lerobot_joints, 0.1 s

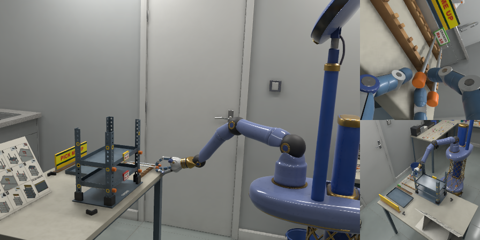R joints 34 79 12 66 -46 -38 76, 800 -244 23, 96 2 -28, 16 -86 48, 24, tips 0 -20 147, 17 10 147, -17 10 147. Torso joints 590. Base. Camera 11 1723 738, 31 -93 -20, -94 -33 3
{"j1.pos": 33.6, "j2.pos": 78.9, "j3.pos": 12.5, "j4.pos": 65.6, "j5.pos": -45.6, "j6.pos": -38.4, "j7.pos": 75.6, "grip.pos": 17, "thumb_x.pos": 0.0, "thumb_y.pos": -20.1, "thumb_z.pos": 146.9, "index_x.pos": 17.1, "index_y.pos": 9.9, "index_z.pos": 146.5, "middle_x.pos": -16.7, "middle_y.pos": 10.1, "middle_z.pos": 146.9, "t1.pos": 589.6, "forward.pos": 0.0, "left.pos": 0.0, "turn_left.pos": 0.0}

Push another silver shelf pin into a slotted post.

{"j1.pos": 33.5, "j2.pos": 79.1, "j3.pos": 12.5, "j4.pos": 65.2, "j5.pos": -45.6, "j6.pos": -38.3, "j7.pos": 75.7, "grip.pos": 17, "thumb_x.pos": 0.0, "thumb_y.pos": -20.2, "thumb_z.pos": 147.1, "index_x.pos": 17.2, "index_y.pos": 10.2, "index_z.pos": 147.0, "middle_x.pos": -17.2, "middle_y.pos": 10.2, "middle_z.pos": 147.0, "t1.pos": 589.6, "forward.pos": -0.2, "left.pos": 0.0, "turn_left.pos": 0.0}
